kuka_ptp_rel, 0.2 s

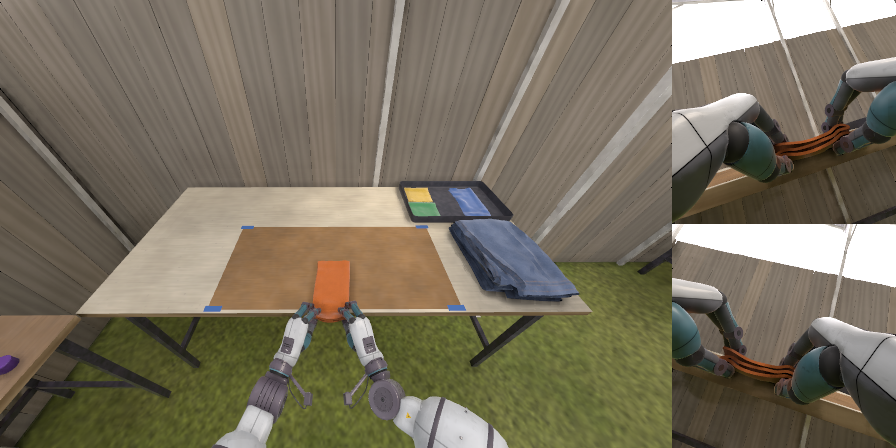R joints 5 36 -54 107 -99 -42 133, 477 -28 810, 76 39 -51, 55 0 83, 5, tips 22 50 154, 30 74 156, 6 78 155. L joints -17 11 -13 108 -4 15 20, 476 71 811, 77 -39 -51, -56 0 -83, 4, tips 21 -49 154, 30 -73 156, 6 -74 155. Torso joints 562. Base. Head 0 42. Camera 119 0 1549, 74 0 -67, 0 -100 0

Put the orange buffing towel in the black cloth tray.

R: PTP_REL {A1 -0.68, A2 0.38, A3 1.20, A4 2.54, A5 3.06, A6 1.26, A7 -3.14}
R: GRIP(0.0)
L: PTP_REL {A1 -0.30, A2 0.41, A3 0.07, A4 2.36, A5 0.21, A6 -2.09, A7 0.21}
L: GRIP(0.0)
